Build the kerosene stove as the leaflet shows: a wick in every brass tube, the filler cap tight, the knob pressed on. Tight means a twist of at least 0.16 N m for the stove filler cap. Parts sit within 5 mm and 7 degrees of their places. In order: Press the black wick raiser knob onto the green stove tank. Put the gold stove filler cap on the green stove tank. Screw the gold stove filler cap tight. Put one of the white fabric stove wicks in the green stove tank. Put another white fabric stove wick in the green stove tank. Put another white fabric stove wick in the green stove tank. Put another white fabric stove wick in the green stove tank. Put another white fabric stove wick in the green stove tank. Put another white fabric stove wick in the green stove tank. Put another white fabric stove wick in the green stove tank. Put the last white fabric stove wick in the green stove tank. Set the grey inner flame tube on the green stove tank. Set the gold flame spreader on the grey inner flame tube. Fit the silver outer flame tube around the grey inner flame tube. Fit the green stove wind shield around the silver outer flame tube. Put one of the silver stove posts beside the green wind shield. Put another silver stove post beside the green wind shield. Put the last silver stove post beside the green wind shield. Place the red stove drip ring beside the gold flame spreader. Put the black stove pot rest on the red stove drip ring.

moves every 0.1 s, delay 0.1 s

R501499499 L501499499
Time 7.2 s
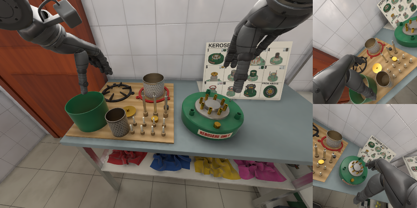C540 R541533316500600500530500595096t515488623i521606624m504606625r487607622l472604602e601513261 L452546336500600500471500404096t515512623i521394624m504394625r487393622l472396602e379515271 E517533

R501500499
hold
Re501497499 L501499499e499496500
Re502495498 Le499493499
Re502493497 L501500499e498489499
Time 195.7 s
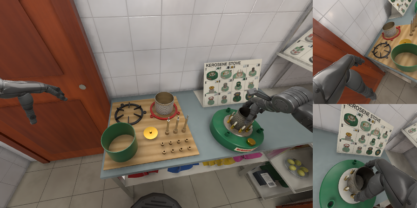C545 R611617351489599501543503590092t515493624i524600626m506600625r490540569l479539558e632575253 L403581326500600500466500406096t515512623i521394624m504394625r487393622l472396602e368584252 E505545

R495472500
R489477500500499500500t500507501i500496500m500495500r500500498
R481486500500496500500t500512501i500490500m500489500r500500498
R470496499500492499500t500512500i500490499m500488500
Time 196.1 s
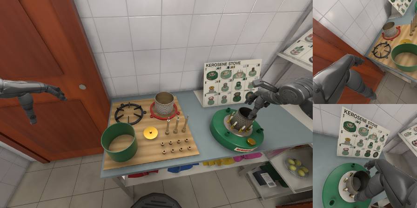C545 R610607351489599502543503590091t515494624i524600626m506600625r490540568l478539559e632573255 L403581326500600501466500406096t515512623i521394624m504394625r487393622l472396602e368584252 E505545

R460504499500490499500t500509500i500491500m500488500
R451508498500488499500t500509500i500490500m500488500
R449510498500488499500t500510500i500488500m500488500
R448510498501488499500t500509500i500490500m500488500
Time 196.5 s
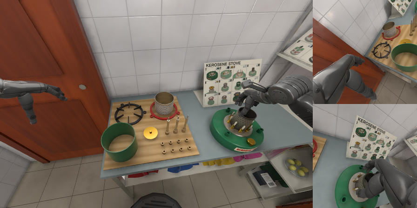C545 R596607350490600500532503595061t515509625i524585626m506583625r490540566l478539559e630576259 L403581326500600500466500406096t515512623i521394624m504394625r487393622l472396602e368584252 E505545

R449510498501489499500t500509500i500489500m500488500e488512519
R449510498500488499500t500509500i500488500m500493500e487512521
R449510498500488499500t500510500i500494500m500494500e485512522
R448510498500488499500t500505500i500495500
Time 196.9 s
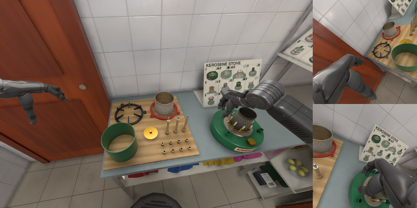C545 R579610349492600500519502598037t515519625i524572626m506570626r490540566l478539559e626581266 L403581326500600500466500406096t515512623i521394624m504394625r487393622l472396602e368584252 E505545

R448510498501488499500t500505500
R449510498501488499500t500507498i500495499m500496499r500500499l501500500
R450510498501489499500t500502500i500499500m500499500r500499500
R450509498500489499500r500500501
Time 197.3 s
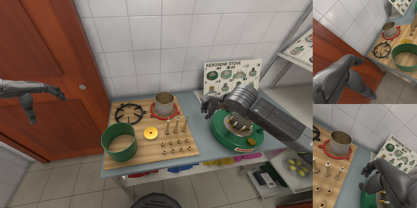C545 R557615349494600499501501600022t515528625i524565626m506565625r490540566l478539559e618586274 L403581326500600500466500406096t515512623i521394624m504394625r487393622l472396602e368583252 E505545

R449509498500488499500t500498500r500500501
R449509498500488499500m500501500
R450510498501488499500e471509523
R450509497501489499500e470507522
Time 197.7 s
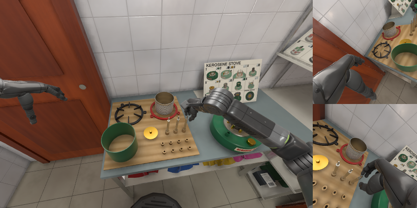C545 R537619348496600498486501599022t515528624i524565626m506565625r490540567l479539559e608591284 L403581326500600500466500406096t515512623i521394624m504394625r487393622l472396602e368583252 E505545

R450510497501489499500
R450509497501488499500
R450510498501488499500
R451510498501487499500
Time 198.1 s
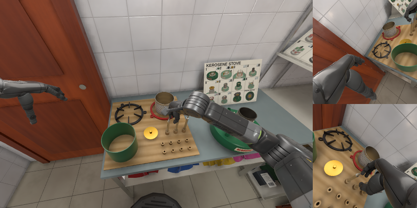C545 R521622347497600499473501596022t515528624i524565626m506565625r490540567l479539559e596594292 L403581326500600500466500406096t515512623i521394624m504394625r487393622l472396602e368584252 E505545

R453511498501485499500
R457516497501486499500
R462525497500491499500
R471533498500496500500e477512501
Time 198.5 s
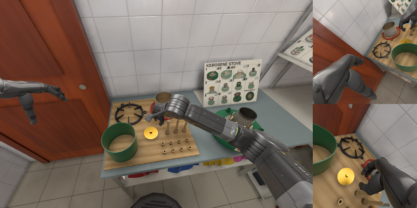C545 R500627347500600499454501589022t515528624i524565626m506565625r490540567l479539559e584597297 L403581326500600500466500406096t515512623i521394624m504394625r487393622l472396602e368583252 E505545

R481538498
R491534499
R498526499
R500516500
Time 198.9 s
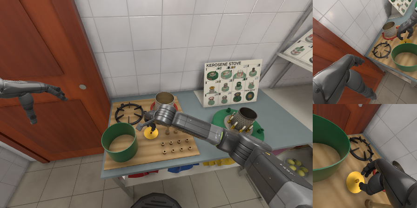C545 R492641346500600499451501587022t515528624i524565626m506565625r490540567l479539559e577602296 L403581326500600500466500406096t515512623i521394624m504394625r487393622l472396602e369583252 E505545

hold
hold
hold
R501499499
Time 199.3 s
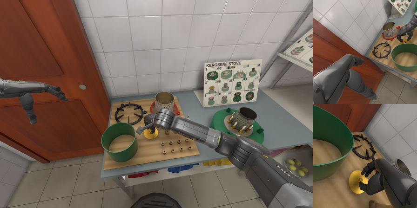C545 R491645346500600499451501587022t515528624i524565626m506565625r490540567l479539559e576604295 L403581326500600500466500406096t515512623i521394624m504394625r487393622l472396602e368583252 E505545

hold
R502499499
hold
hold
R501499499
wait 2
R501504499
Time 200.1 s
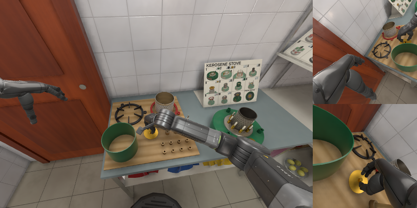C545 R491645346500600499451501587022t515528624i524565626m506565625r490540567l479539559e577604295 L403581326500600500466500406096t515512623i521394624m504394625r487393622l472396602e368583252 E505545

R501509499501500500500
R501513499
R501512499
R500507499
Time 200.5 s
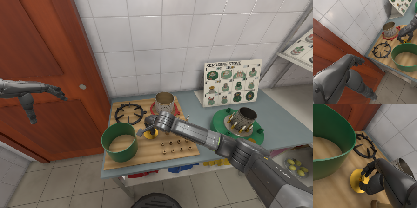C545 R491648346500600500451500587022t515528624i524565626m506565625r490540567l479539559e577605294 L403581326500600500466500406096t515512623i521394624m504394625r487393622l472396602e368583252 E505545

R500503500t500502501i500496500m500497500
Rt500504501i500494500m500495500
Rt500505500i500493500m500495500
R501499499t500506500i500493500m500495500
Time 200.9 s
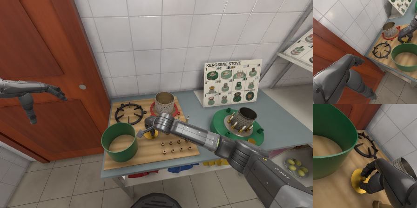C545 R491650346500600500451500587016t515530625i524561626m506562625r490540567l479539559e576606293 L403581326500600500466500406096t515512623i521394624m504394625r487393622l472396602e368583252 E505545

Rt500506500i500493500m500495500
Rt500505500i500493500m500495500
Rt500503499i500497499m500499499r500500499
Rt500507497i499496498m500497498r500500498
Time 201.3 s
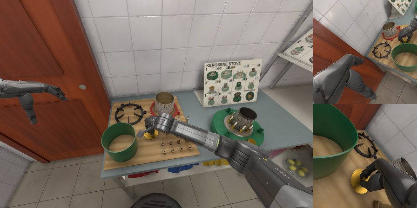C545 R491650346500600500451500587006t515534625i524554627m506558626r490540567l479539559e576606293 L403581326500600500466500406096t515512623i521394624m504394625r487393622l472396602e368583252 E505545

Rt501512496i498496497m500495497r500500497l500500497
Rt501511496r500500497
R501497500t501508498i499497499m500496498r500500497
R501486500r500500497l501501498
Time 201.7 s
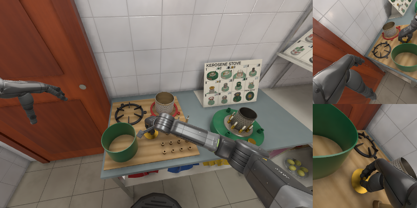C545 R491650346500600500451500587005t515536624i524554625m506558625r490540563l479540557e576606293 L403581326500600500466500406096t515512623i521394624m504394625r487393622l472396602e368583252 E505545

R501471500m500495498r500500497l501501498
R501452500r500500497l500501498e502481515
R502439499e501474519
R505431500t501509497i499496498r500501497l500500498e502470520
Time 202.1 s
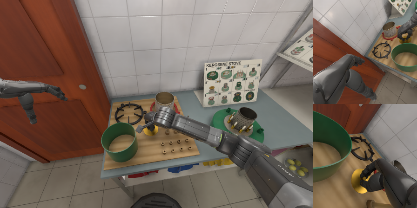C545 R491638346500600500451500587005t515536624i524554626m507558625r490540560l479541554e577602295 L403581326500600500466500406096t515512623i521394624m504394625r487393622l472396602e368583252 E505545

R511431499500501500500t501510497i499495498m499494498l500501498e504470517
R524440500500503500500t501511496m499494497e513473511
R537452501500506500500r499501499l500501498
R554468502499512500500
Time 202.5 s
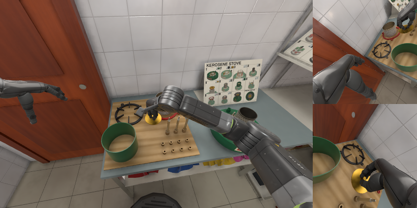C545 R497614346500600501453499588004t516537624i524554625m506558625r490541557l478542552e580592302 L403581326500600500466500406096t515512623i521394624m504394625r487393622l472396602e369583252 E505545

R566478502499517500500r500501499
R574487502499519500500
R576490502500519500500
R578492502500518499500m500493497r499502499e547491470
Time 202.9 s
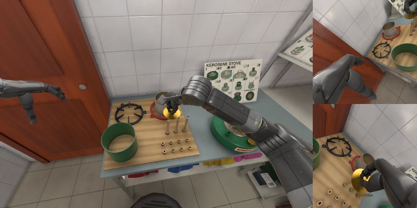C545 R517607347500600500469500595004t516537624i524554625m506558625r490542556l478542551e594588297 L403581326500600500466500406096t515512623i521394624m504394625r487393622l472396602e368583252 E505545

R577492502500518499500e545488468
R577492503500518499500e542487467
R576492503500518500500e538487465
R577493502499517500500
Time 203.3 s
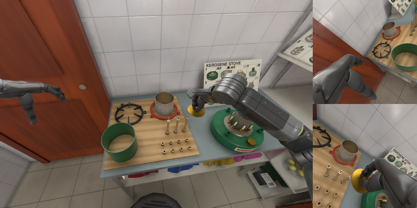C545 R546604348500600501493499600004t516537624i524554625m506558625r489543556l478542551e611584285 L403581326500600500466501406096t515512623i521394624m504394625r487393622l472396602e368584252 E505545

R577492502500517500500
R577492502500517500500
R576492502500517499500
R575492503500517499500t500509497
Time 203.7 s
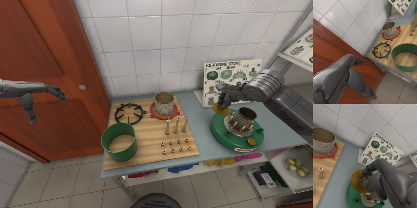C545 R578601349500600500518500598004t516537624i524554625m506558625r489543556l478542551e623579271 L403581326500600500466501406096t515512623i521394624m504394625r487393622l472396602e368584252 E505545

R573492503500517500500
R565493502500516500500
R553495501500513500500
R534503501500508499500
